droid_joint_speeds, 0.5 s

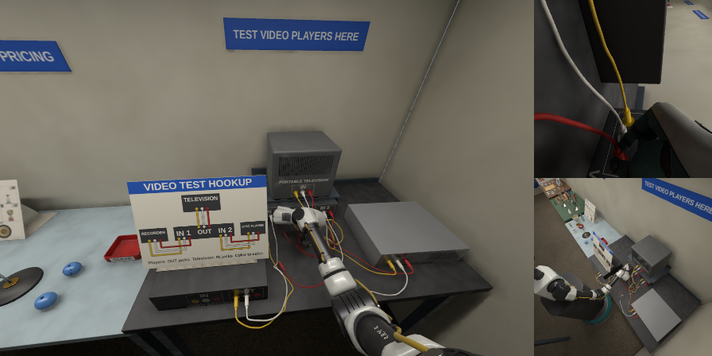R joints 24 21 77 58 -51 -101, 635 -316 45, 72 -18 -67, 32 94 10, 0, tips 16 36 125, 16 57 125, 6 45 63, -10 43 56, -22 42 51. Torso joints 367. Base. Head -21 32. Camera 86 -37 688, 77 -31 -56, -37 -93 1

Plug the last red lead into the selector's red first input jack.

[-0.06, 0.01, 0.09, -0.02, 0.00, 0.05, 1.00, 0.000, 0.000, 0.000, 0.000, 0.000, 0.000, 0.000, 0.000, 0.000, 0.000, 0.000, 0.000, 0.000, 0.000, 0.000, 0.000, 0.001, 0.000, 0.001, 0.00, 0.00]
